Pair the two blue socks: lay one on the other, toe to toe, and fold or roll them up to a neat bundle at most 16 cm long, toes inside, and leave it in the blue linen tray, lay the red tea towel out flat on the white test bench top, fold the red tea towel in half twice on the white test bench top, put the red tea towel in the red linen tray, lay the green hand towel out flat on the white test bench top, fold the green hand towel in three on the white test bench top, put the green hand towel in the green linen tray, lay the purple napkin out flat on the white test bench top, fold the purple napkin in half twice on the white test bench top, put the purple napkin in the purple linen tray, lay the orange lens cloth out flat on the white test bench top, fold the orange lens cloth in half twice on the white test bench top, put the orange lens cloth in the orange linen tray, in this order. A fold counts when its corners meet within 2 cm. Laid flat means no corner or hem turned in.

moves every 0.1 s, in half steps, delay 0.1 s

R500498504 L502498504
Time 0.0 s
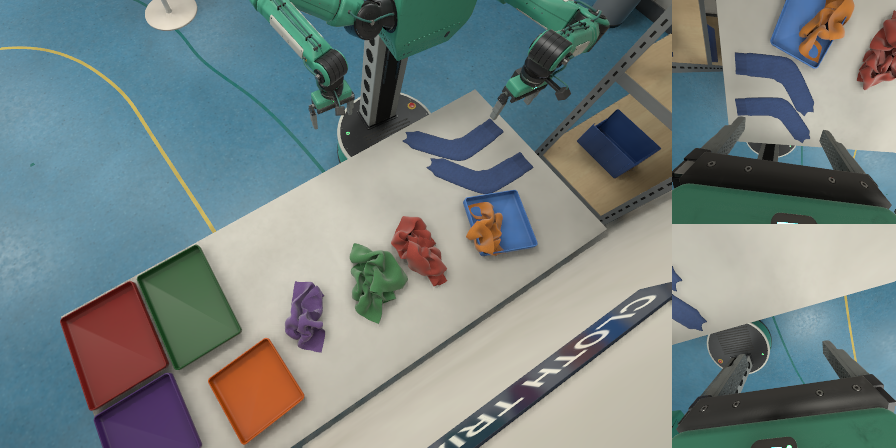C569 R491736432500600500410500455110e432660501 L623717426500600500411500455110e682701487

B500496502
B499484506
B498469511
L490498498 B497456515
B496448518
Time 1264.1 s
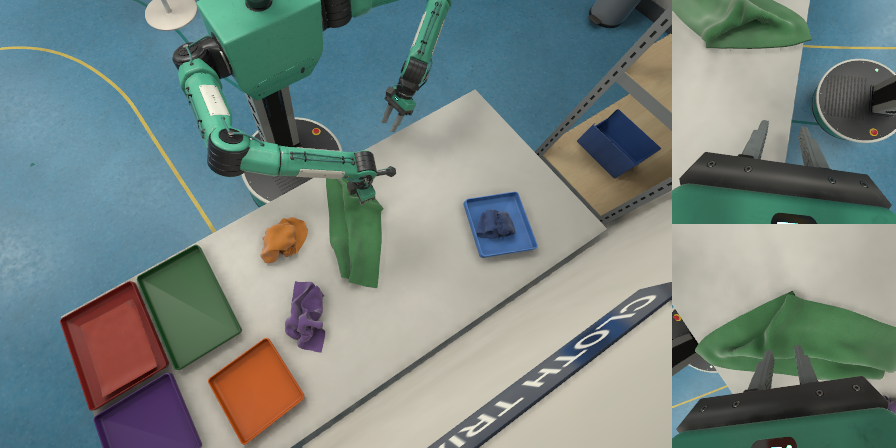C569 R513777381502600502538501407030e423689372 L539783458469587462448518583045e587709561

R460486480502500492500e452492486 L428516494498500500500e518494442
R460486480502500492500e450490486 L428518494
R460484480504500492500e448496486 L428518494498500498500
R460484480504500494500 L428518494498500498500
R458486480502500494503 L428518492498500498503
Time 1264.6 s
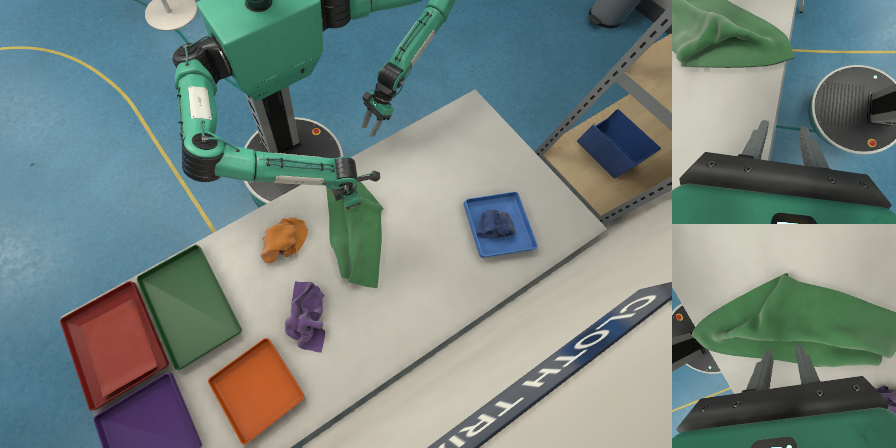C569 R504774376509600504538500407033e412687369 L522788456470587460448520583045e590708548

R460484480502500492500 L432520486496500498500
R460486480504500492500 L434524480494500498500
R460486478504500494500 L436528476494500496500
R460486478502500494500e450500494 L438530472492500496497
R460486480502500494500e450498496 L440528470492500496500
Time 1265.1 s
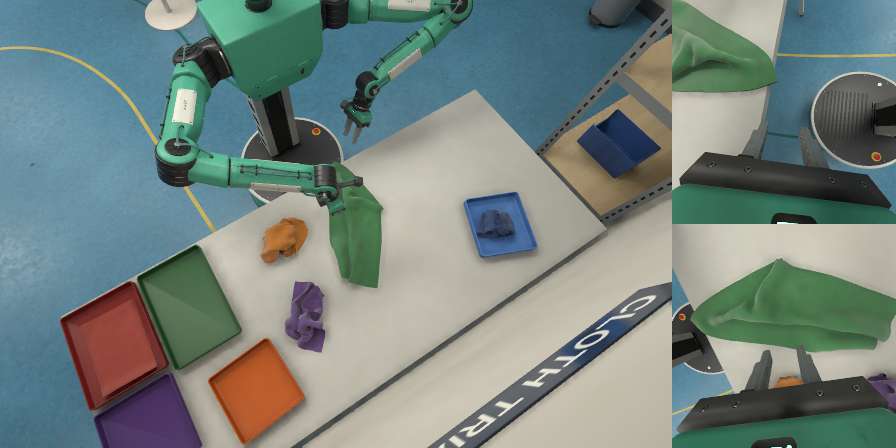C569 R493770370516599507538501407036e394687366 L503795451472586457449525582047e591720520

R460486482504500492503e448502496 L446526474492500494496
R460486484504500492500 L456522478488500492500
R458486486502500494500 L468518484482500490500
R460486488502502492500 L484512490476500486500
R460486490504504490500 L494504494472500484503
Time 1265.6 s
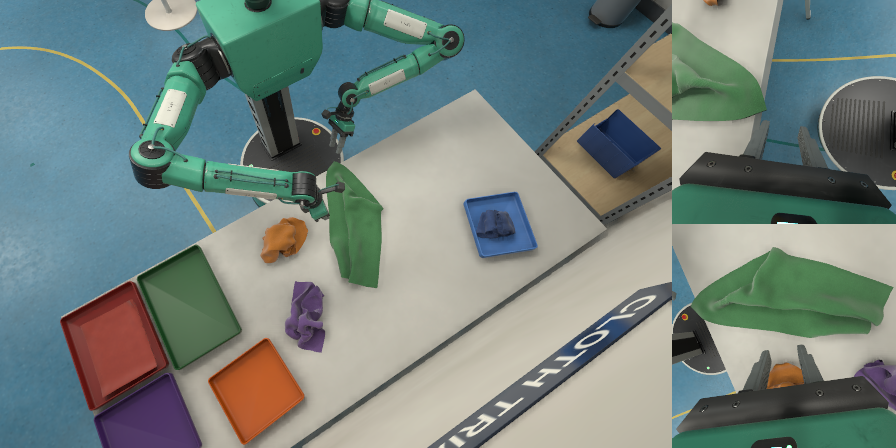C569 R482767365522597509538500407039e379688365 L491801444478582447451538578043e587735507

R460488492504506486500 L500502498472500482500
R460490494504508484505 L502502498472500482500
R458490496504510482500 L502502496472500482500
R460488498504510482497e430512514 L502504496472500482503e488538506
R460490500504510482500 L502504498470500482500e488538506
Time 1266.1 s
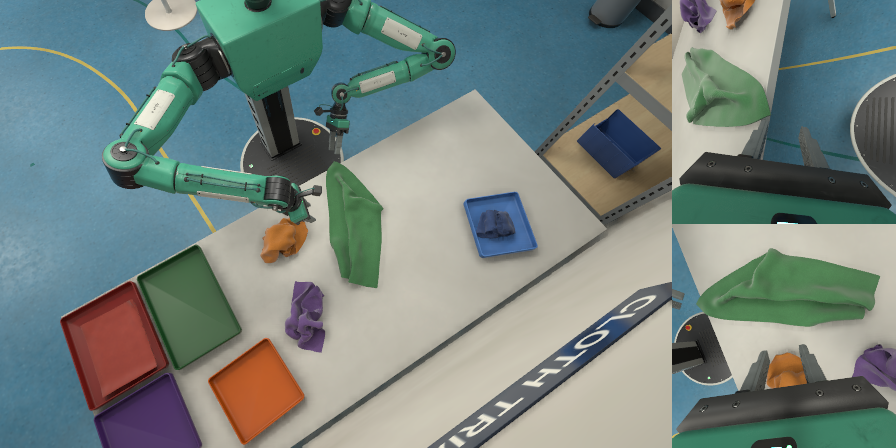C569 R472764363537592511531499405042e359692368 L492802443490568427459564565049e583747509

R460490502504510482500 L502502498470500482500
R458492502504510482500 L502502498472500482500
R458490502504510482500 L502502496472500482503
R458490502504510482500 L502504496472500482500
R460490500504512482504 L502502498472500484500e486528504
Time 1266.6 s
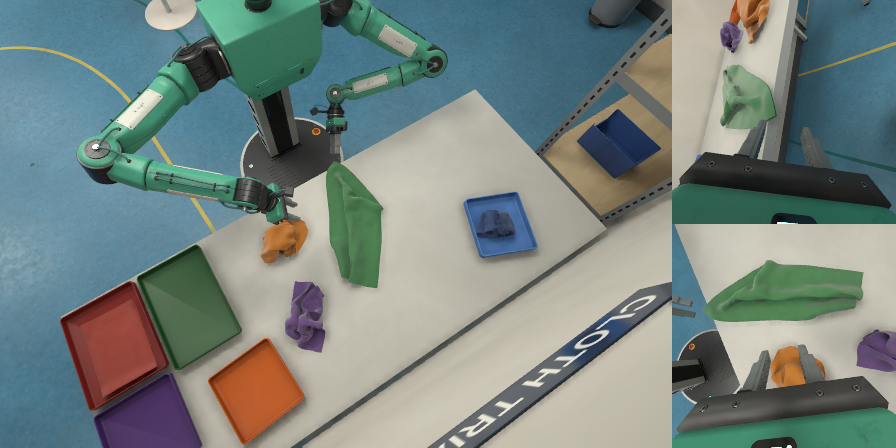C569 R462762362551585510522498403041e344696373 L492803442499550413471583548052e580755511

R460490502504512482500 L502502498472500484500e486524502
R460492502504510482500 L504504496472500484504e486524500
R460492502504510482500 L504514486478500486500e486520494
R460492502504510482500 L502522474486500490500e486516484
R460490502504510482500 L504514454e490506472
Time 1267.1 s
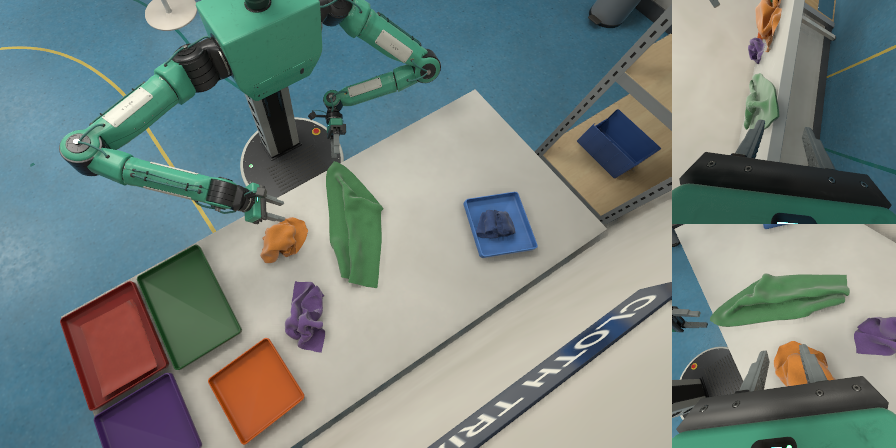C569 R450760362567574506511499401045e323704385 L493806439505526404485596525056e576763510

R460490502504508482503 L504504442e494496464
R468490502502508486500 L504498444e496492466
R478494502502506490496 L502498460500500500500e496494474
R490498504 L502498482e498496486
R498496502 L502498496
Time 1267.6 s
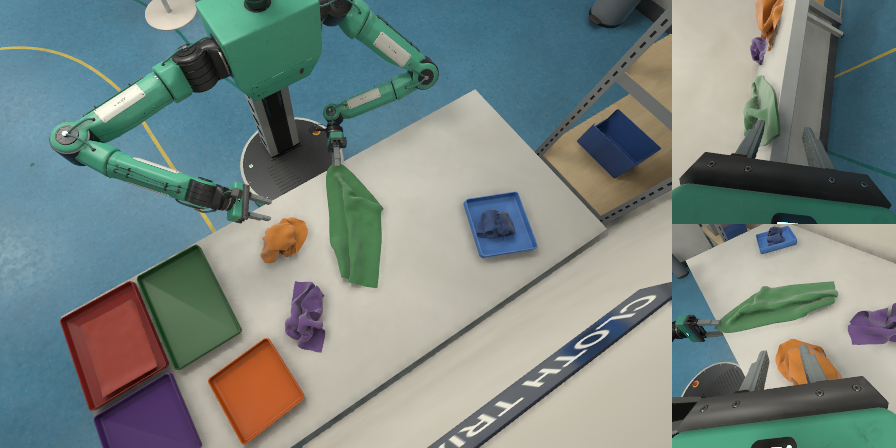C569 R441758362576565503504501400044e314708394 L494807426505524403486596524056e575762503

hold
hold
R500498502
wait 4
R502498504
R504498506 L502500504
hold
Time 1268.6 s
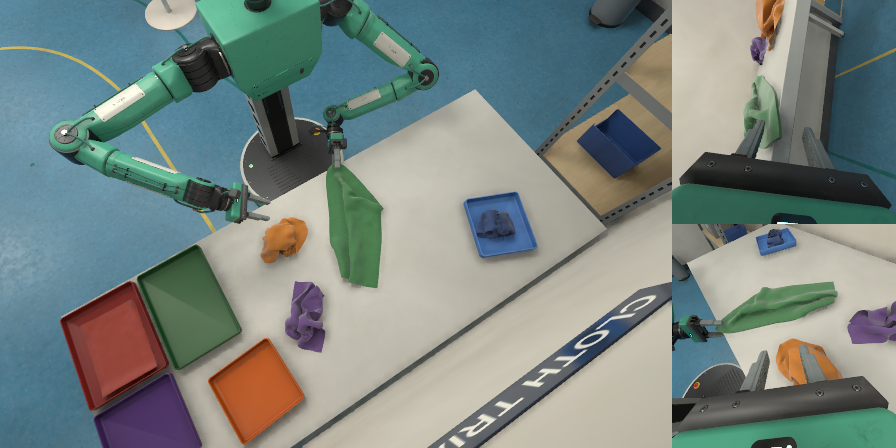C569 R441758362576565503504501400044e314708393 L494807426505525403486596524056e575762503

hold
L502498502
hold
L500500502498500500503
L498502504
L498504504500500500493
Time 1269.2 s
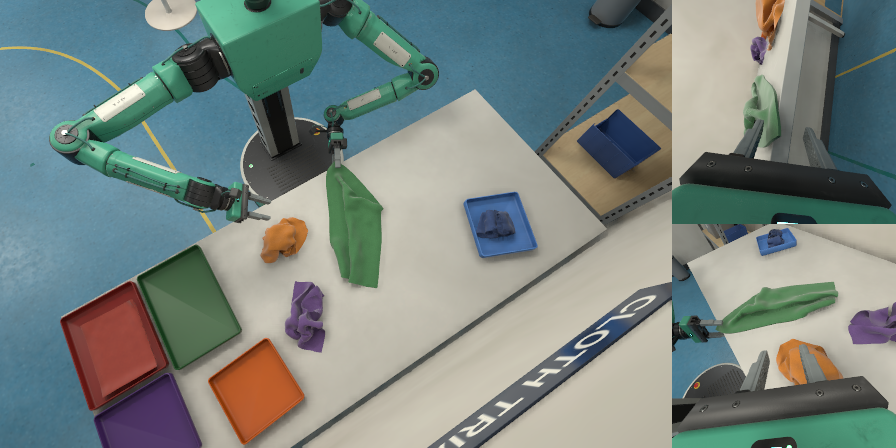C569 R442758362576565503504501400044e314708393 L494808426505524403486596523059e575762504

L500506504
L500506502
hold
hold
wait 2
L500502502502500500503
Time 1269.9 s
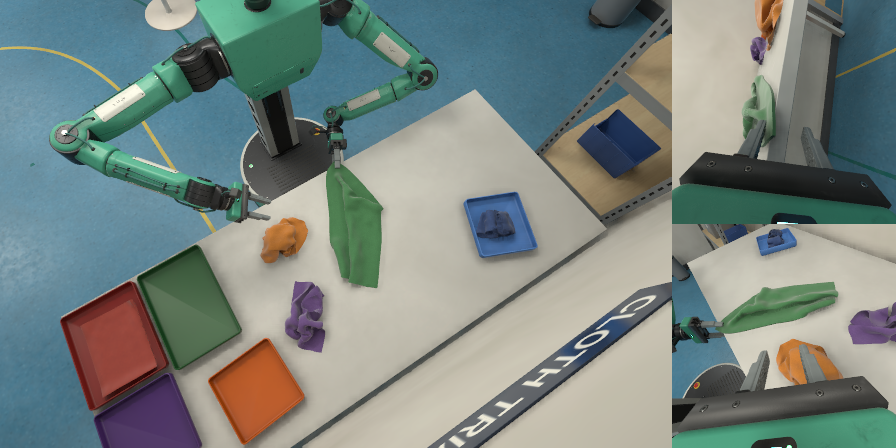C569 R442758362576565503504501400044e314708393 L494809426505524403486596523052e574763504

L498502506502500500496
L496500510
L492502516502500502497
L492502518
L494500516
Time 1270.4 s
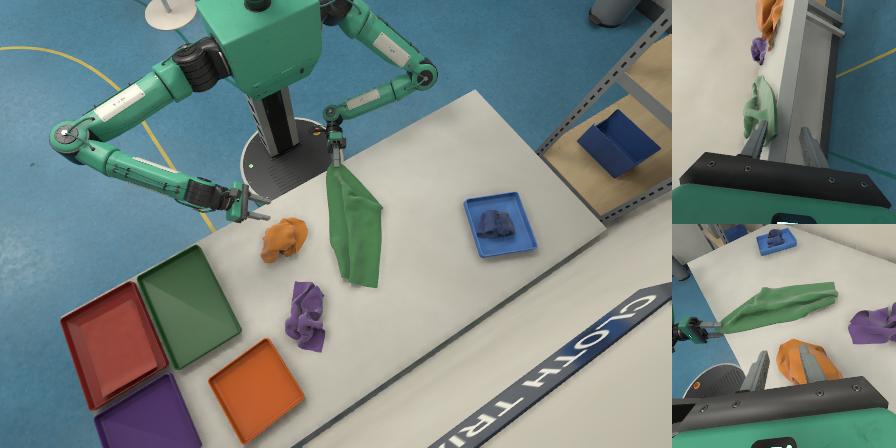C569 R442758362576565503504501400044e314708393 L493808428505524403486596523047e574764505

L496494510
L498490506500500500490
L498486504500500500500
L498488506502500500489e504492494
L498486508e504492494
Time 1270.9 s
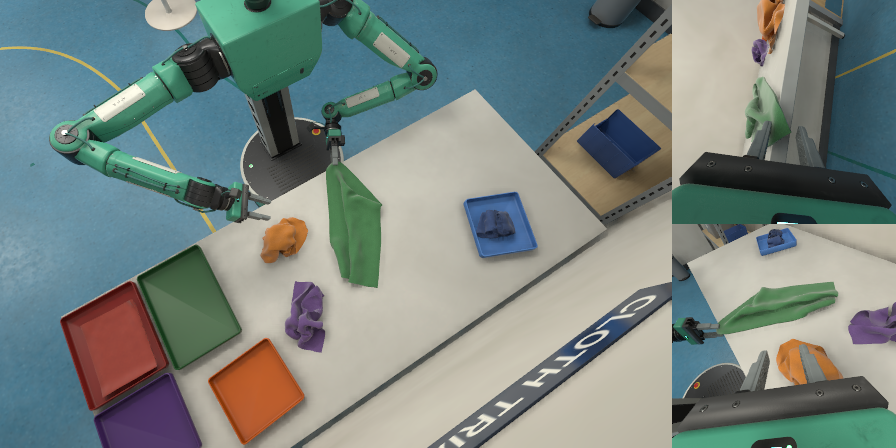C569 R442758362576565503504501400044e314708393 L492806429505524403486596523028e574763505

L498488508500500500490
L498486506
L498488504500500500492
L500490502
L502492502500500500495
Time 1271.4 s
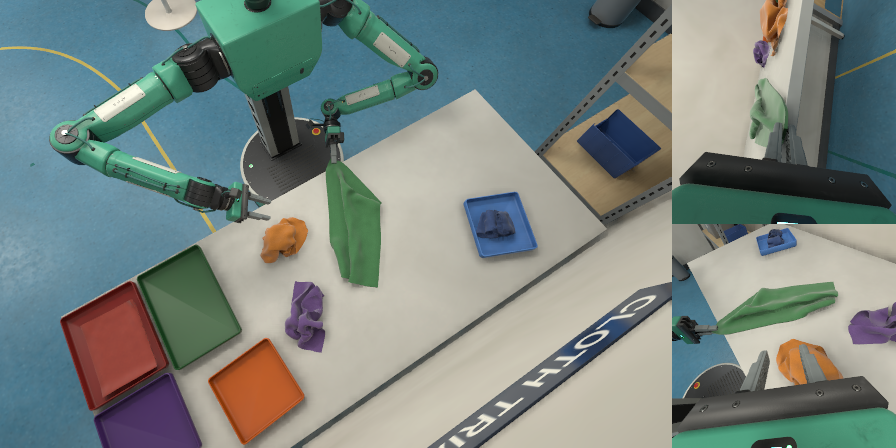C569 R442758362576565503504501400044e314708393 L491803430505525403486596524007e575763505

hold
L500496502
hold
L500496502
hold
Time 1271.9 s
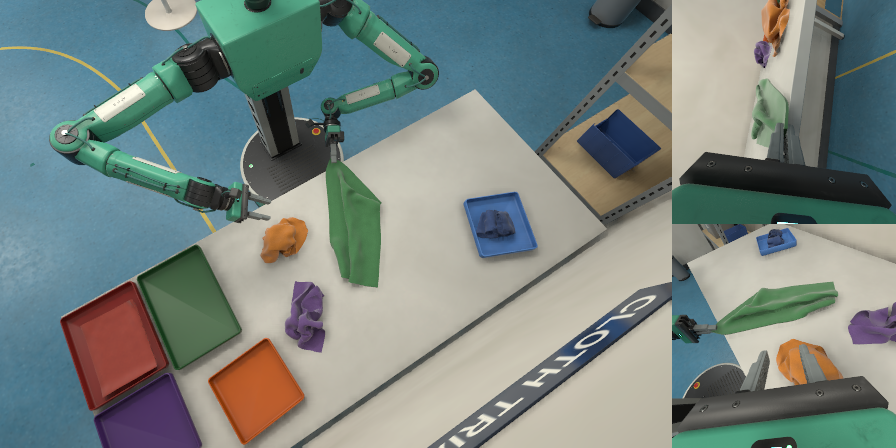C569 R442758362576565503504501400044e314708393 L491802430505525403486596524003e575762505

hold
L500498502
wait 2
L508492492504500504500
L514488480510500508500
L522482466518500512500e522452484
